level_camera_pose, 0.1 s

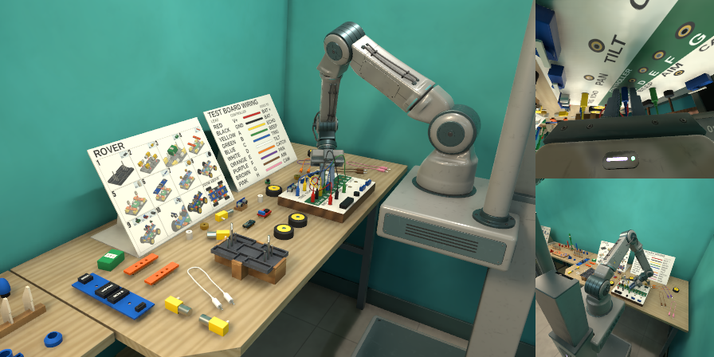R 214 556 1313, -1 77 -64, 100 -1 -3, 18. Base. Camera 609, 1 38 93, 100 -2 0
R554639578499577436600499497018 B500500500

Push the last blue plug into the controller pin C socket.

R554639578499578437600499497026
